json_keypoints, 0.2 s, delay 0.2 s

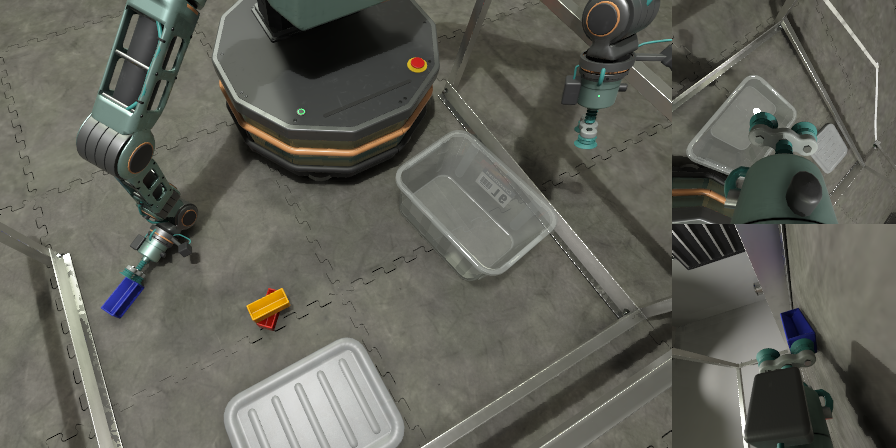R 270 -661 46, 53 -84 -11, -6 10 -99, 0. L 569 191 424, 45 -5 -89, 56 -76 33, 40. Camera 734 -373 965, -36 20 -91, 47 88 1
{"right": {"points": [206.3, -560.3, 59.0, 270.3, -662.3, 55.5, 269.2, -660.4, 35.7]}, "left": {"points": [515.6, 197.6, 530.8, 586.1, 168.6, 433.4, 552.4, 214.2, 413.8]}}

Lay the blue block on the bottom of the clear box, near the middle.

{"right": {"points": [215.6, -561.1, 74.7, 279.6, -663.1, 72.3, 278.6, -661.2, 52.4]}, "left": {"points": [515.7, 197.4, 530.7, 586.2, 168.4, 433.3, 552.4, 214.1, 413.8]}}
